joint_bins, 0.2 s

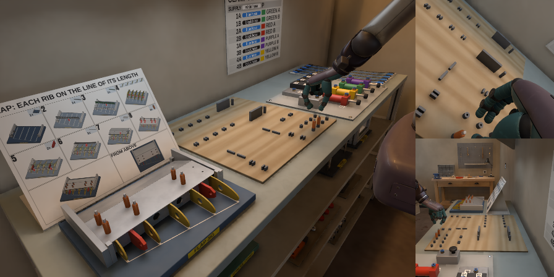R joints 83 44 41 113 24 11 -82, 425 -275 99, 1 0 -100, 100 5 1, 21, tips 15 28 125, 24 64 125, 6 65 125, -10 40 66, -21 39 60. Torso joints 765. Base. Camera 76 590 444, 63 -62 -46, -72 -69 -7

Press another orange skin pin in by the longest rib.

130 137 124 120 124 129 126 56 128 128 128 128 128 128 128 128 128 128 128 128 128 128 128 128 128 128 128
